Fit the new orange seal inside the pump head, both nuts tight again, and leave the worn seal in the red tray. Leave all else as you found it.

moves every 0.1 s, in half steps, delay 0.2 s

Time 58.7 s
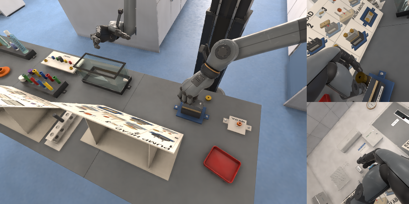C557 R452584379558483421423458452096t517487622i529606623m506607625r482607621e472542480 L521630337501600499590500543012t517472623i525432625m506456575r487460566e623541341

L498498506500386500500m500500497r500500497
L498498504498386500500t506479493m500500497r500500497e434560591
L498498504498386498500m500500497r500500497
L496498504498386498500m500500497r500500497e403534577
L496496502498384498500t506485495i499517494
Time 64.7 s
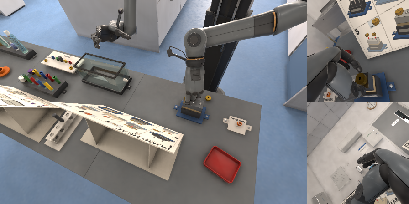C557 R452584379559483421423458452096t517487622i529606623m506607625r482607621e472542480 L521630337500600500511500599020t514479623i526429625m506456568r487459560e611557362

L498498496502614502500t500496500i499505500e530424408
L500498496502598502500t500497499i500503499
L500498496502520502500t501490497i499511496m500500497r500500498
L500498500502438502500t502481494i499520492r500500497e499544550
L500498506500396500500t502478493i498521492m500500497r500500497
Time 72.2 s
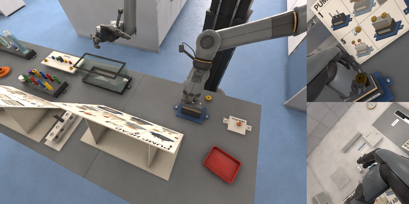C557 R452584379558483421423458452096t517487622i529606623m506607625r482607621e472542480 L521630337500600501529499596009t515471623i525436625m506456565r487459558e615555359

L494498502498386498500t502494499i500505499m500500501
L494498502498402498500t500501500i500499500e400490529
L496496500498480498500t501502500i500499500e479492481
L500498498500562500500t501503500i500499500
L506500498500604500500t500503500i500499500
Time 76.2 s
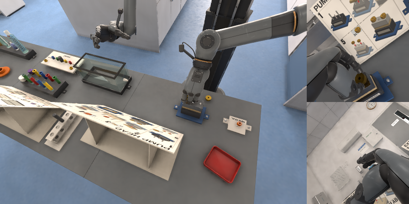C557 R452584379558483421423458452096t517487622i529606623m506607625r482607621e472542480 L521630337500600501530499596008t513471623i525436625m506456569r487459561e616555359

L496496502498386498500t502494499i500506499m500500501r500500501
L496496502498402498500t500501500i500499500e400490529
L496498500500480498500t500501500i500499500e477492486
L498498498500562500500t500502500i500499500
L504500498500602502500t500503500i500499500
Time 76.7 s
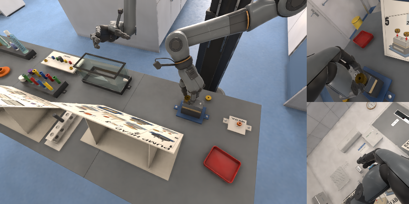C557 R452584379558483421423458452096t517487622i529606623m506607625r482607621e472542480 L520629337500600500435500576010t514472623i525435625m506456568r487459560e590559375

L506500500500612502500t500507500i500495500m500500501r500500501
L504498498500614500500t502510500i501492500m500500504r500500504
L498498496502614500500t503496501i499505500m500500506r500500506e587456420
L496500494502612502500t503493500i500506500
L498500494502612502500i500507500e552434412
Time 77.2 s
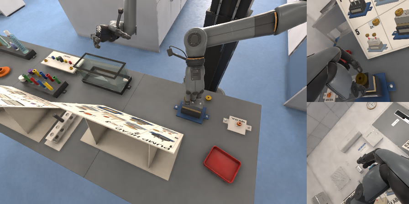C557 R452584379559483421423458452096t517487622i529606623m506607625r482607621e472542480 L521629337501600499512501599021t514479623i526429625m506456570r487459562e611557361

L498498496502614502500i500503499
L500496496502598502500t501490498i499511497m500500499r500500499
L500496496502520502500t501482495i498518493m500500497r500500497e503484482
L498498500502436502500t502478493i498524490
L498498502500396502500t502482494i498520492m500500497r500500497e482568581
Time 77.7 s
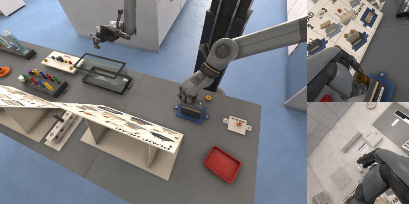C557 R452584378558483421423458452096t517487622i529606623m506607625r482607621e472542480 L521629336501600499591500541010t517472623i525435625m506456574r487459566e622541340

L500496502498388500500t504484495i498516494m500500497r500500497
L498496502498386500500t506482495i499519493m500500497r500500497e438560584
L498498502498386500500t506480494i498521492m500500497r500500497
L496496502498388498500t506479493i498522491m500500497r500500497
L496496502498386498500t505484495i499517494e392520569
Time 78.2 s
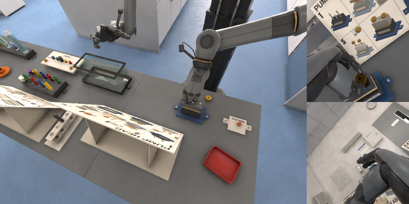C557 R452584379558483421423458452096t517487622i529606623m506607625r482607621e472542480 L521629337500600501529499596009t514471623i525436624m506456569r487459561e615555358

L494496502498386498500t502494499i500505499m500500501r500500501
L494496502498402498500t500501500i500499500m500500502r500500502
L496496500500480498500i500499500
L498498498500564500500t500502500i500499500e558504470
L504500498500604500500t500503500i500499499
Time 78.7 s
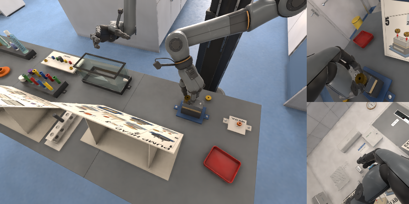C557 R452584379558483421423458452096t517487622i529606623m506607625r482607621e472542480 L520629337500600500435500576010t513472623i525435625m506456568r487459560e590559375

L506500498500612502500t501507500i501495500m500500501r500500501e604486433
L502500498502612502500t502509500i501492500m500500504r500500503
L498500496502612502500t503497501i500502501m500500506r500501506e587458418
L496500496502614502500i500504500
L498498496502614502500i499506500r500500503e554434410
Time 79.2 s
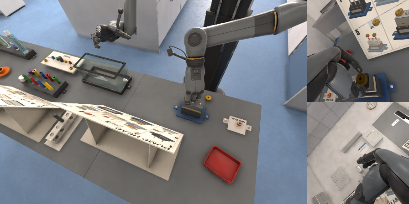C557 R452584379559483421423458452096t517487622i529606623m506607625r482607621e472542480 L521629337500600500511500599020t514479623i526429625m506456570r487459562e611557362

L500498496502612502500t501494500i500506500
L500498494502604502500t501495499i500506499e506422411
L498498494502566502500t501487496i499514495m500500497r500500497
L498498494502524502500t502480493i498522491
Lt502479493i498523491m500500497r500500497
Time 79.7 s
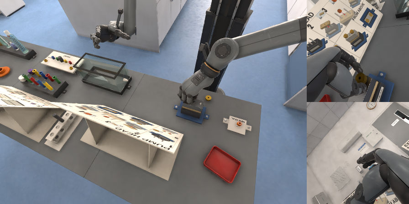C557 R452584379558483421423458452096t517487622i529606623m506607625r482607621e472542480 L521629337501600499591500542011t517472624i525433626m506456575r487460567e622540339

L498496498t503478492m500500497r500500497
L498496498500492502500t504478493m500500497r500500497
L500498498500454500500i498522491m500500497r500500497
L500498500500412500500m500500497r500500497e503564572
L500498500498392500500
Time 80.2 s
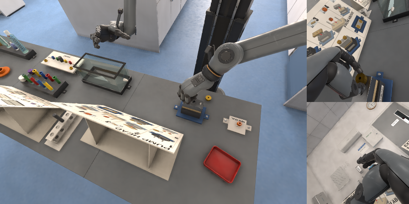C557 R452584379558483421423458452096t517487622i529606623m506607625r482607621e472542480 L521630337500600500594500534009t515471623i525436625m506456570r487460562e622538337

L500498502498388500500m500500497r500499498e458568589
L500498502498388498500
L498498502498388498500t507478493m500500497r500499498
L498498502498388498500e405534577
L496498502498388498500t506483495i499516494m500499499r500499499
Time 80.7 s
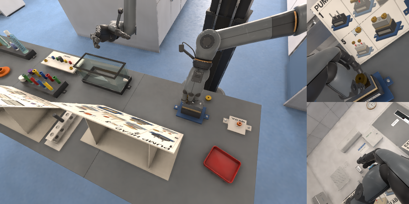C557 R452584379558483421423458452096t517487622i529606623m506607625r482607621e472542480 L521629337500600501519499598009t513471623i525437624m506456565r487459558e611558364

L496498502498388498500t502494499i500506499m500500501r500500501
L496498502498402498500t499500500i500499500e400490529
L496498500500480498500t500501500i500499500e477492484
L498498498500564500500t500502500i500499500
L504500498500604500500t500503500i500499500
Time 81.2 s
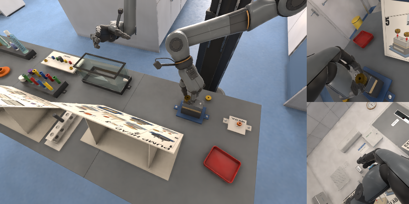C557 R452584379558483421423458452096t517487622i529606623m506607625r482607621e472542480 L520629337499600500433500574011t513472623i525434625m506456564r487458558e590559373

L506500500500612500500t501507500i501495500m500500502r500501501
L504500500502614502500t503510500i501492500m500500506r500501505
L500500498502614502500t504496500i500503500m500500510r500501509e589458420
L496500496502614502500t503493500i500505500
L498500496502614502500t501493500e552434412
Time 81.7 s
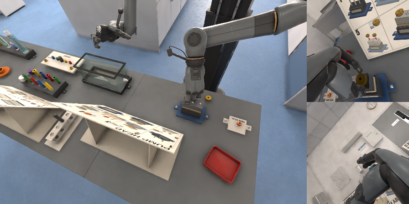C557 R452584379559483421423458452096t517487622i529606623m506607625r482607621e472542480 L521629337500600500522500598022t515481623i526428625m506456569r487460561e615554357

L500500498502614502500t500495500i499505500
L500498496502598502500t500495499i499505499r500500499e509428419
L500498498502520502500t501487497i499513496m500500497r500500497
L500498500502436502500t502480493i498521491
L500498504500396500500t503478493i499521492m500500497r500500497e484570581
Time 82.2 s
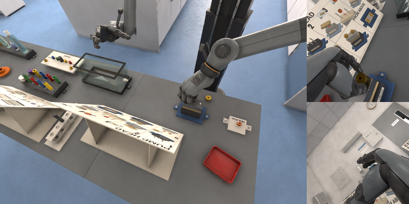C557 R452584379558483421423458452096t517487622i529606623m506607625r482607621e472542480 L521629336501600499591500542011t517473624i525435625m506456575r487460566e622541340

L500498504498388500500t505477493i498522492m500500497r500500497
L498498504498386500500t506478493m500500497r500500497e436560585
L496498504498386500500i498522491m500500497r500500497
L496498502498386498500m500500497r500500497
L494498502500386498500t506483495i499517494e393520571
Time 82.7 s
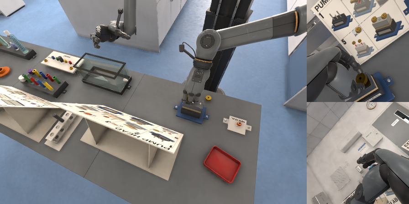C557 R452584379558483421423458452096t517487622i529606623m506607625r482607621e472542480 L521629337500600500529500596009t513471623i525436625m506456570r487460562e616555358

L494498502500388498500t502494499i499505499m500500501r500500501
L494498502498404498500t501500500i500499500m500500502r500500502
L494498502498480498500t501501500i500498500
L496498498500562500500t501502500i500498500e556504470
L504500498500602500500t500503500i500499500
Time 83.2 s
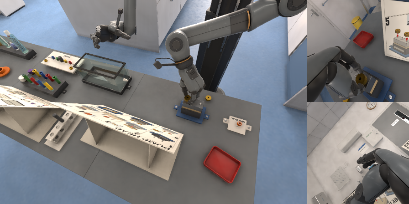C557 R452584379558483421423458452096t517487622i529606623m506607625r482607621e472542480 L521629337500600500435500576010t512472623i525435625m506456568r487460560e590559375

L506500500500612502500t500506500i500496500m500500501r500500501e606486433
L504500498502614502500t502510500i501492500m500500503r500500503
L500500496502614500500t504496501i500504500m500500506r500500506e589458418
L498502496502612500500t503494501i499506500
L496500496502612502500t502493500e554434410
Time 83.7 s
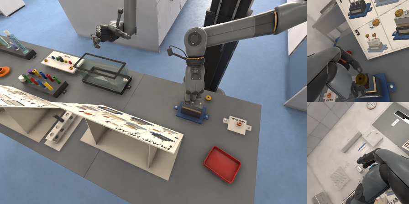C557 R452584379559483421423458452096t517487622i529606623m506607625r482607621e472542480 L521629337500600500512500599020t514479623i526429625m506456570r487460562e611557362

L498498496502612504500i500503499
L500498496502596502500t501492498i500508498m500500499r500500499
L500496496502520502500t501483495i499516494m500500497r500500497e503482482
L500496500502438502500t502477492i498524490
L498494502500396500500t502478493i498523491m500500497r500500497e482568581
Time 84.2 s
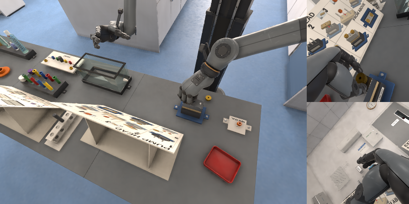C557 R452584379558483421423458452096t517487622i529606623m506607625r482607621e472542480 L521629337501600499590500544011t517473624i525434625m506456575r487460567e623541340

L498494502498386500500m500500497r500500497
L498494502498386500500t506479493m500500497r500500497e438558584
L498492502498388500500m500500497r500500497
L498492502498388498500
L496492502498386498500t505484495i499517494m500500498r500500498e394520567
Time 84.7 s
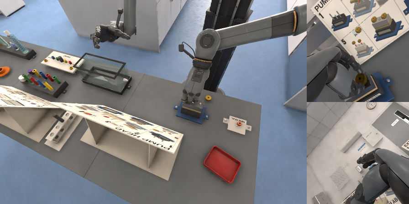C557 R452584379558483421423458452096t517487622i529606623m506607625r482607621e472542480 L521629337500600501529499596008t513471623i525436625m506456570r487460562e615555359

L494492502498386498500t501494499i499506499m500500501r500500501e385504554
L494492502498402498500t499500500i500499500
L496494500498480500500t500501500i500499500
L498496498500564500500t501502500i500499500
L504500498500604500500t500503500i500499500e599500447
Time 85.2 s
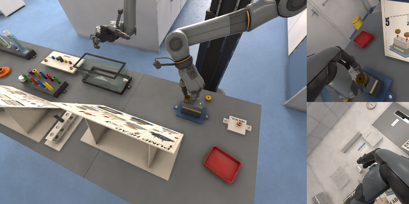C557 R452584379558483421423458452096t517487622i529606623m506607625r482607621e472542480 L520629337500600500435500576010t513472623i525435625m506456569r487460561e590559375

L506502500500612500500t501506500i501495500m500500501r500500501
L504502498502612502500t502509500i501492500m500500503r500500503e599472423
L498502496502612502500t503496501i499505500m500500506r500500505
L496502494502612502500t502494500i499506499e570444413
L496502496502614502500i499507499
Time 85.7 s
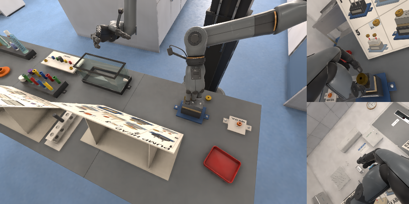C557 R452584379559483421423458452096t517487622i529606623m506607625r482607621e472542480 L521628337501600500512500599020t514479623i526429625m506456570r487460562e611557362

L498500496502614502500t501497499i500503499r500500501e532426408
L500498496502604502500t501489497i499511497m500500498r500500499
L500498494502564502500t502481495i499519494m500500497r500500497
L498498496502524502500t502478493i498524491m500500497
Lm500500497r500500497
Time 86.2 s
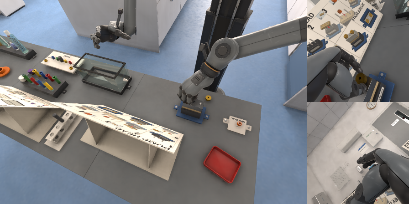C557 R452584379558483421423458452096t517487622i529606623m506607625r482607621e472542480 L521629337501600499591500542011t517472623i525434625m506456575r487460566e623540340

Lm500500497r500500497
Lm500500497r500500497
Lt505479493m500500497r500500497
L502500496
L502498496m500500497r500499497
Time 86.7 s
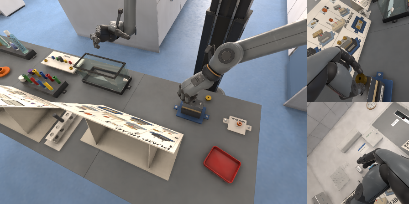C557 R452584379558483421423458452096t517487622i529606623m506607625r482607621e472542480 L521629337500600500595500532009t514471623i525436625m506456569r487460561e622538337

L500494496500492500500
L500494498500454500500m500500497e506530534
L502494498500414500500m500500497r500499499
L502494500498392500500e482572585
L500494500498388498500
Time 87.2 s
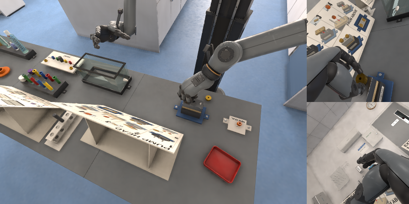C557 R452584379558483421423458452096t517487622i529606623m506607625r482607621e472542480 L521629337500600500590500545009t514471623i525436625m506456565r487459557e623541340

L500494502498388498500
L498496502498388498500e419546582
L498496502498388498500
L498494502498388498500t507478493r500499500
L496494502498390498500
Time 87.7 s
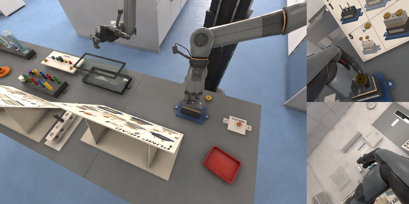C557 R452584379558483421423458452096t517487622i529606623m506607625r482607621e472542480 L521629337499600501508499600009t514472623i525437625m506456563r486458557e611558363

L496494502498396498500e394488531
L496492502500436498500
L496488502500478498500e477492490
hold
hold
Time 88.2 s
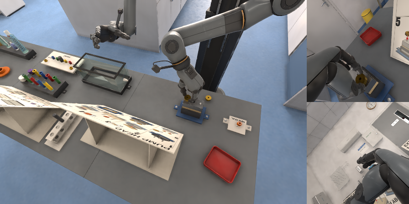C557 R452584379558483421423458452096t517487622i529606623m506607625r482607621e472542480 L520628337500600500427500568009t514472623i525437625m506456563r486457557e587558376

hold
L498500500500500500500
hold
L500492500
L502484502500502500500
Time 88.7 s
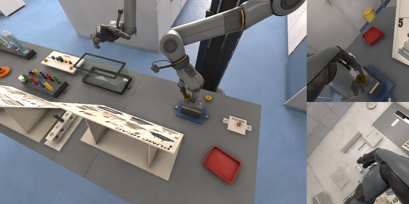C557 R452584379558483421423458452096t517487622i529606623m506607625r482607621e472542480 L520627337500600500426500567009t515472623i525437625m506456563r486457557e586558374

L509482509500508500500
L519486519500516500500
L530494530500528500500
L539504541500536500500t506484496i498515495m500499500
L541508545500538500500t507482495i499517494
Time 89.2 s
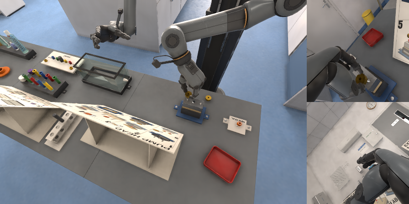C557 R452584379558483421423458452096t517487622i529606623m506607625r482607621e472542480 L522624339500600500430500571009t515472623i525437625m506456563r486457557e591559375

L541510545500540500500t506479494i498519492e576502495
L537518540500540500500t505477493i498522491e567498487
L530532532502540500500e555494486
L522544525502538500500e543492485
L517552519500538500500t504479493i498519492
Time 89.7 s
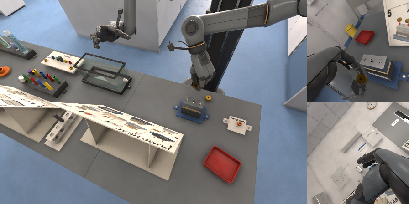C557 R452584379559483421423458452096t517487622i529606623m506607625r482607621e472542480 L532626351500600499459501591010t517472623i525437625m506455563r486457557e610561375

L515556515500540500500t504482495i498517494
L513556513502540502500t504480493i498519492
L508554505502538502500t505477493i498522491
L504550500500538502500
L500544498500530500500
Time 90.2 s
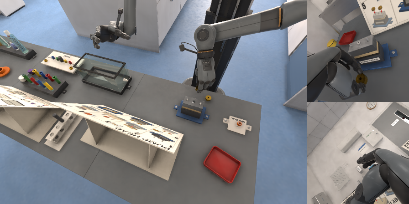C557 R452584379558483421423458452096t517487622i529606623m506607625r482607621e472542480 L537640356500600500495500600010t516472623i525437625m506455563r486457557e619559371

L500536498500518500500e493496484
L498524498500508502500
L500516500t504483495i499516494
L500508500t501494499i499506499
Lt500501500i500499500
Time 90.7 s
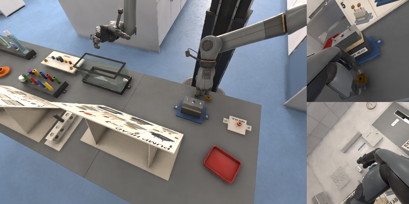C557 R452584379558483421423458452096t517487622i529606623m506607625r482607621e472542480 L537651356500600500518500598010t516472623i525437625m506455563r486457557e618558367

Lt500501500i500499500
Lt500502500i500499500
L500500500t500502500i500498500
Lt501505500i501494500m500501502r500501501
Lt501508500i501491500m500501505r500501505
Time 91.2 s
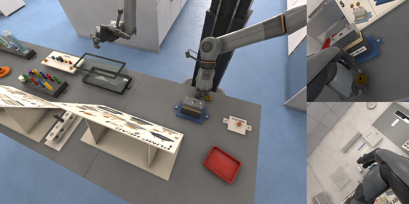C557 R452584379558483421423458452096t517487622i529606623m506607625r482607621e472542480 L537652356500600500518500598014t515475624i525435625m506455563r486457557e618558367

Lm500500506r500501505
Lm500500506r500501505
Lt500501500m500500506r500501505
Lm500501505r500501504
Lr500501503
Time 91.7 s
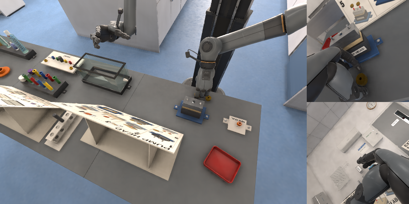C557 R452584379558483421423458452096t517487622i529606623m506607625r482607621e472542480 L537652356500600500518500598026t516483624i526425625m506456571r487459563e618558367

hold
hold
L500494500
L502484500
L506470496502500502500
L511458491506498506500
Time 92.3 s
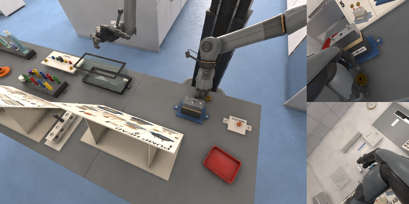C557 R452584379558483421423458452096t517487622i529606623m506607625r482607621e472542480 L537652356500600500518500598026t516483624i526425625m506456574r487460567e618558367

L527454482511492513500
L542454473517486519500
L552456466520484523500e582456474
L554456464522482525500e582448474
L554458464522482527500e581442482
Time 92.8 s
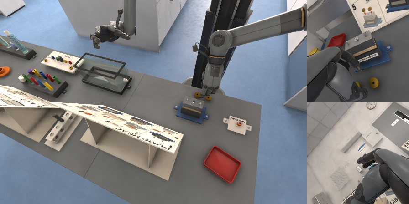C557 R452584379558483421423458452096t517487622i529606623m506607625r482607621e472542480 L542641353491599508513493599026t516483624i526425625m506456575r487460567e631553363

L552460464522482527500e575438487
L554460464522482527500
L554458464522484527500
L554458464522484525500
L554460464522482525500
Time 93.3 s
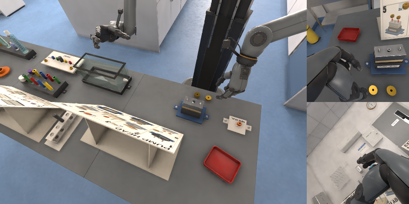C557 R452584379558483421423458452096t517487622i529606623m506607625r482607621e472542480 L556630344465591524500475597026t516483624i526425625m506456575r487460567e652537359

L554460464522482527500
L552460466522482527500
L552460466522484525500
L550462469520484525500
L538472475515488519500
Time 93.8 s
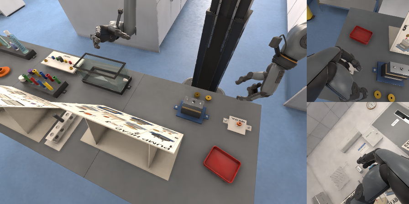C557 R452584379559483421423458452096t517487622i529606623m506607625r482607621e472542480 L571617334439571534494453588026t516483624i526425625m506456575r487460567e668515360

L527482484511492513500
L513490491
L504498498502498502500
hold
hold
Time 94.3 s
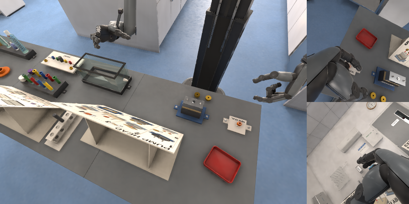C557 R452584379558483421423458452096t517487622i529606623m506607625r482607621e472542480 L578611329427559536494443582026t516483624i526425625m506456575r487460567e671509362

L500500500
Lt500503501i500495501
Lt500512501i501485501
Lt500522500i502476500
Lt501525498i502477498
Lt501518497i502486497
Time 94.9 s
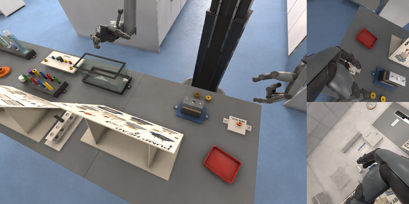C557 R452584379558483421423458452096t517487622i529606623m506607625r482607621e472542480 L578611330427559536494442581039t516491625i527414627m506456575r487460567e671509362

hold
hold
hold
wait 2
Rr500498500
Rr502475501
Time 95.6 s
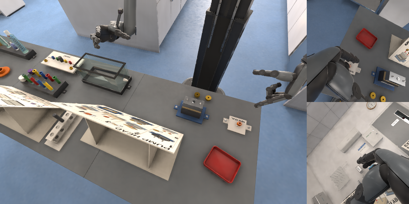C557 R452584379558483421423458452096t517487622i529606623m506607625r482607621e472542480 L578611330427559536494442581069t517513622i529398625m506456575r487460567e671509362

Rr505446485
Rr504442459
Rr502464447
Rr500488467
hold
Rr500500495
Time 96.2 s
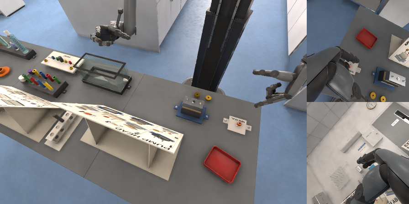C557 R452584379558483421423458452096t517487622i529606623m506607625r487541582e472542480 L578611330427559536494442581069t517513622i529398625m506456575r487460567e671509362

hold
hold
R502502496502500500500
R509508485506500502500
R518514471510502501500
